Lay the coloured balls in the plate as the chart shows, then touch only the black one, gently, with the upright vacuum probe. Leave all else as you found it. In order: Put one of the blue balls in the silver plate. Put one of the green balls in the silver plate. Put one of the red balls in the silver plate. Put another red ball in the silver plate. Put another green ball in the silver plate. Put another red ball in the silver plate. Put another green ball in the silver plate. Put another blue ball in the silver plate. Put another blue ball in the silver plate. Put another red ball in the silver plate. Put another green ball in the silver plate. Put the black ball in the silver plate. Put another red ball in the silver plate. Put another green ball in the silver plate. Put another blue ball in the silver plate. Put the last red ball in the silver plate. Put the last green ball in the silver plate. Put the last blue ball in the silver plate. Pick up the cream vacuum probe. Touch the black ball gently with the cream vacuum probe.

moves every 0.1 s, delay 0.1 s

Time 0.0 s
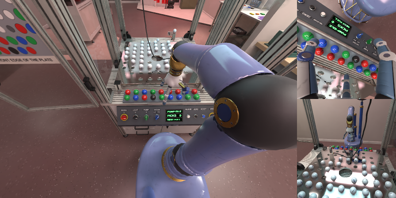C553 R535612346500600499400500498142t500418647i571541647m429541647e540529267 E499553

hold
E510493
E535477
E563458
E579447
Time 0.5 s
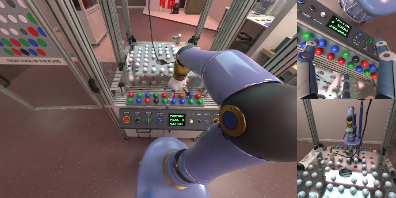C550 R543613342500600499400500506142t500418647i571541647m429541647e543530264 E503550

E571452
E546469
hold
hold
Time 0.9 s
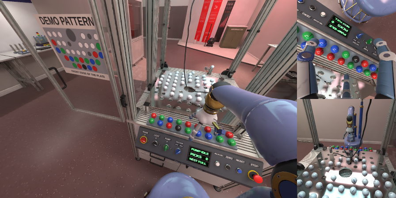C539 R572617325500600499406500533142t500418647i571541647m429541647e550533250 E519540

hold
hold
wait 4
Re500496501
Re501492502
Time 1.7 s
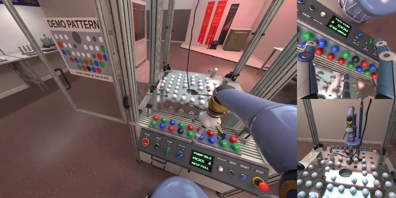C539 R574617324500600499406500534142t500418647i571541647m429541647e550534249 E520539

R500501500e501490503
R500501500e501489504
Re502486504
Re502484505
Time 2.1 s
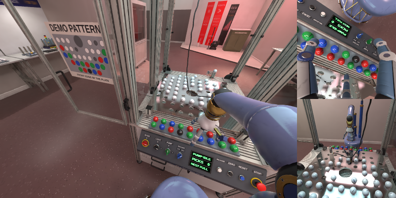C539 R574622324500600499406500534142t500418647i571541647m429541647e551535250 E520539

Re502483506
Re502482507
Re503481508
Re503480508
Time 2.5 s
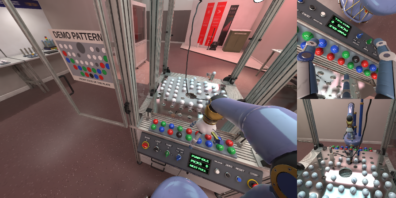C539 R574630324500600499406500534142t500418647i571541647m429541647e552535253 E520539

Re503480509
Re503480510
Re504481510
Re504481511
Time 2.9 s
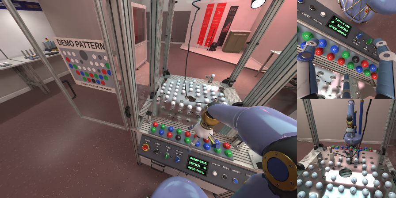C539 R574639324500600499406500534142t500418647i571541647m429541647e553536257 E520539

Re504481511
R500500500e504481512
Re504482512
Re504484512
